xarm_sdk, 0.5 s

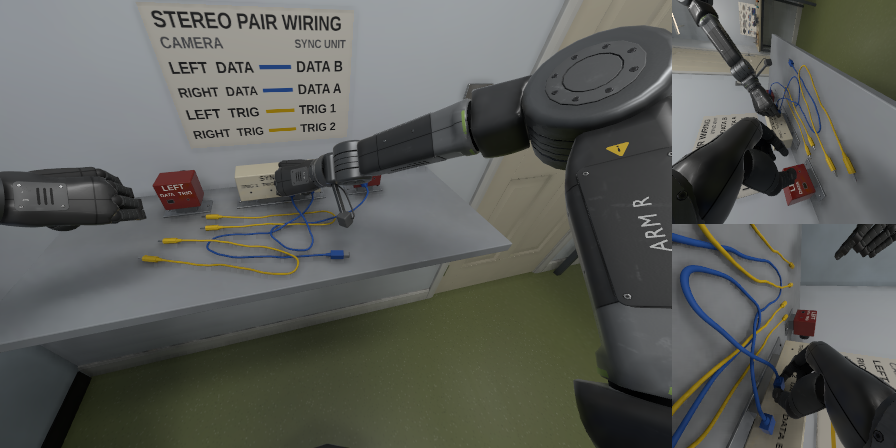R 656 -46 55, 77 2 -64, 0 100 3, 2, tips 17 35 123, 16 59 124, 7 45 63, -10 44 55, -22 42 51. L 512 236 134, 71 0 -70, -1 100 -1, 10, tips 15 -29 124, 15 -65 125, 6 -44 74, -10 -40 66, -22 -39 60. Base. Camera 126 -20 396, 73 -20 -65, -24 -97 3
right.set_servo_cartesian([656.2, -46.3, 55.4, 177.1, 50.2, 178.0])
right.set_gripper_position(18)
right.move_thumb(16.7, 34.9, 122.8)
right.move_index(15.8, 59.0, 124.4)
right.move_middle(6.7, 44.9, 62.5)
right.move_ring(-10.1, 43.6, 55.5)
right.move_little(-22.1, 42.2, 50.7)
left.set_servo_cartesian([511.5, 235.7, 133.9, -179.5, 45.3, -179.2])
left.set_gripper_position(93)
left.move_thumb(14.9, -28.7, 124.4)
left.move_index(15.4, -64.7, 125.3)
left.move_middle(6.4, -43.6, 74.5)
left.move_ring(-10.1, -40.2, 65.9)
left.move_little(-21.6, -39.1, 59.6)
base.move(0.0, 0.0, 0.0)

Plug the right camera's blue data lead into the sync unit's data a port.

right.set_servo_cartesian([668.4, -48.9, 55.2, 177.3, 50.7, 177.7])
right.set_gripper_position(0)
right.move_thumb(19.4, 64.5, 108.3)
right.move_index(22.0, 29.9, 109.6)
right.move_middle(6.6, 44.2, 62.8)
right.move_ring(-10.0, 43.1, 55.6)
right.move_little(-21.5, 41.8, 50.8)
left.set_servo_cartesian([511.5, 235.5, 133.9, -179.5, 45.2, -179.3])
left.set_gripper_position(95)
left.move_thumb(14.8, -28.6, 124.4)
left.move_index(14.7, -65.3, 125.8)
left.move_middle(6.3, -43.5, 74.5)
left.move_ring(-10.1, -40.2, 66.3)
left.move_little(-21.4, -39.1, 59.7)
base.move(0.2, -0.1, 0.0)
